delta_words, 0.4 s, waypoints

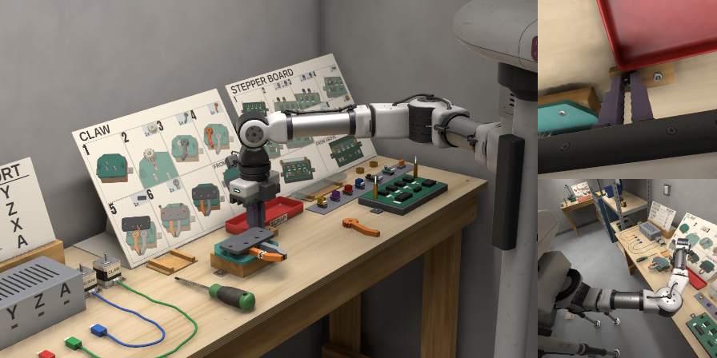R -49 766 1753, 0 100 0, 65 0 76, 9. Camera 796, -1 35 94, 100 3 0

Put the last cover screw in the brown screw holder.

R down 1 open 11
